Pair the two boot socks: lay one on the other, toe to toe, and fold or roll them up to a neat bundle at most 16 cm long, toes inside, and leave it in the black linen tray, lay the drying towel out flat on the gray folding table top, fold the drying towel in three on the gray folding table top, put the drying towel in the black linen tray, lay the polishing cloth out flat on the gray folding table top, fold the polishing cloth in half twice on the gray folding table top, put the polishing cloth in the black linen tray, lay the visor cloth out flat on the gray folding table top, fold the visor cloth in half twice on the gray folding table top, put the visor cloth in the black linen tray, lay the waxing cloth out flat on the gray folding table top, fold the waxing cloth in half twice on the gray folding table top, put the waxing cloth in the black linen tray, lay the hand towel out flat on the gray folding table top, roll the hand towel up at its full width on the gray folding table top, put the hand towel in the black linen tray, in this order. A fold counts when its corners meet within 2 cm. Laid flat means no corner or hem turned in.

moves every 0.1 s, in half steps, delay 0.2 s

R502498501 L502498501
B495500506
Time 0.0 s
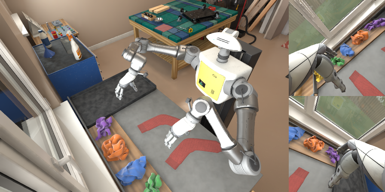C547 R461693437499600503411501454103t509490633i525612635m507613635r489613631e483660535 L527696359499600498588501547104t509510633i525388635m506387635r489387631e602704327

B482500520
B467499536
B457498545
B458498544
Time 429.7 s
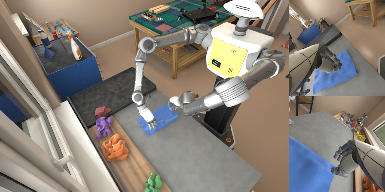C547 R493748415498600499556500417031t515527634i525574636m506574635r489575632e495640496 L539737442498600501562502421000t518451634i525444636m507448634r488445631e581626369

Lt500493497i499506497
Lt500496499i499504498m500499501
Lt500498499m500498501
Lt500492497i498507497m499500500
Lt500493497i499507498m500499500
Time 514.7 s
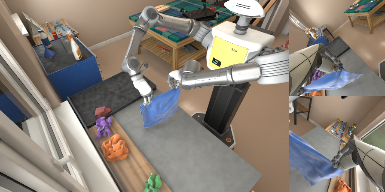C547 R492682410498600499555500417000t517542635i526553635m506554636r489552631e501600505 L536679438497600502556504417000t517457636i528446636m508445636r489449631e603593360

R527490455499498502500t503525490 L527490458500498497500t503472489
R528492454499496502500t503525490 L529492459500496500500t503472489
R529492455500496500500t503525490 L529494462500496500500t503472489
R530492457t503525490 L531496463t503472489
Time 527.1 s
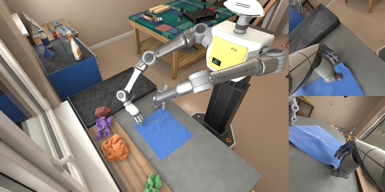C547 R472761433516595474556469423043t514521634i525580636m507580635r489580631e499675511 L515758464515596477557473423043t514479634i525419636m506420635r488420631e563647408

R500490503
hold
hold
hold
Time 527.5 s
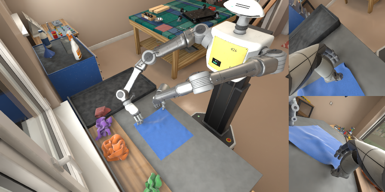C547 R471760433516595474556469423043t514521634i525580636m507581635r489581631e499674512 L515757465515596477557473423043t514479634i525419636m506420635r488420631e563647407

hold
hold
hold
R507496500
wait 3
R502482497503500502500 L504482498502500501500e503502485
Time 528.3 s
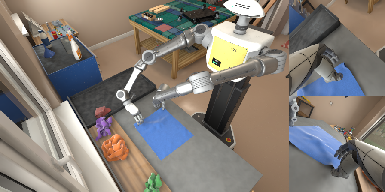C547 R471760433516595474556469423043t514521634i525580636m507581635r489581631e498674513 L515757465515596477557473423043t514479634i525419636m506420635r488420631e563647407

R503468492507500505500 L505468496505500506500
R506454487510500507500e485448497 L508456489509500509500
R512450484511500508500 L516452484513500509500
R512454476511500508500 L519458479513500506500
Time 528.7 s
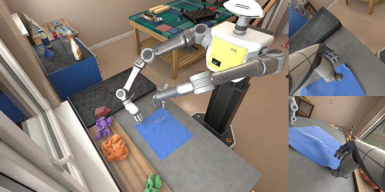C547 R471756432514596477556473422043t514521634i525580636m507581635r489581631e497670513 L515753464512597480558476422043t514479634i525419636m506420635r488420631e563645404

R515466469510500507500 L521468473511500505500
R518472461508500506500 L524474466508500506500
R522476455507500505500 L532476459507500505500
R530478447507500505500 L538480453507500505500
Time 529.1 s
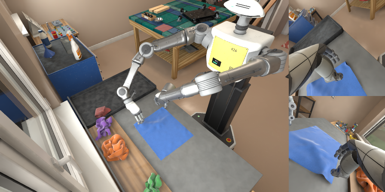C547 R473748427508598484558482420043t514521634i525580636m507581635r489581631e494659512 L518745459507599488559486420043t514479634i525419636m506420635r488420631e566638394

R536480442507498505500 L541482448508500503500
R534482441507500507500 L542486447508500503500
R533486443507500507500 L541490446507500505500
R532492447507500505500 L540494450505500503500
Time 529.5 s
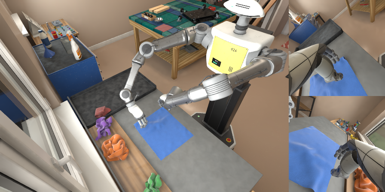C547 R479744416505599489559488420043t514521634i525580636m507581635r489581631e494654504 L526741450503600493559492420043t514479634i525419636m506420635r488420631e572632382

R530496450505500503500 L537496455506500502500
R530502450505500503500 L534502455506500502500
R530508450504500505500 L534508455505500503500
R530514450504500505500 L534514455505500503500e557552437
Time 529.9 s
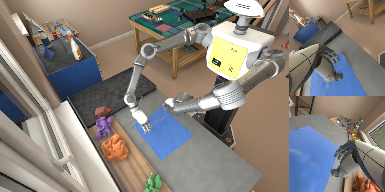C547 R485743405502600494559494419043t514521634i525580636m507581635r489581631e497651494 L533740439500600497559498420043t514479634i525419636m506420635r488420631e580632369

R529516452505500503500 L534518458505500503500
R523514460505500503500 L528518464503500502500
R518508471 L520514475503500502500
R511504488 L511506491
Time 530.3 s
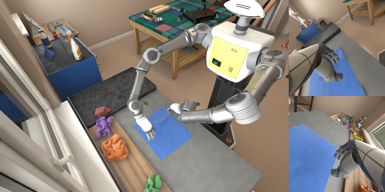C547 R490747395499600498559499419043t514521634i525580636m507581635r489581631e501653484 L540743430497600501559502420043t514479634i525419636m506420635r488420631e591639357

L506502499
hold
hold
hold
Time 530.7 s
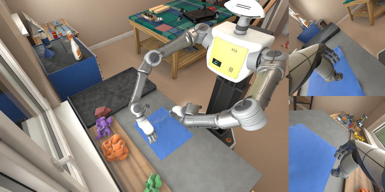C547 R492748392498600498559500419043t514521634i525580636m507581635r489581631e503655480 L542745427496600502559504419043t514479634i525419636m506420635r488420631e597644353

hold
R502498501 L502498504
R500498503
hold
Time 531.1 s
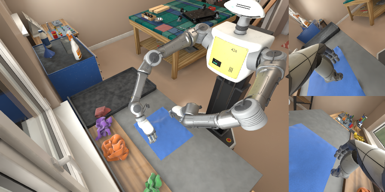C547 R492748392498600498559499419043t514521634i525580636m507581635r489581631e503655480 L542745427497600502559504420043t514479634i525419636m506420635r488420631e597644352

hold
hold
R499508504 L502506504
R497518508 L503518507
R495530511 L503530510
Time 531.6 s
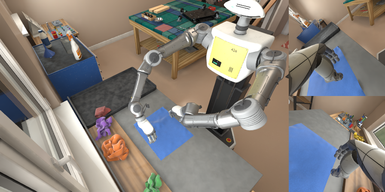C547 R492748392498600498559499419043t514521634i525580636m507581635r489581631e503655480 L541745427497600502559504420043t514479634i525419636m506420635r488420631e596644353

R495536511500502500500 L502536511502502501500
R498536510 L503536510
R499532509499502502500 L501532506
R501526506 L502526504
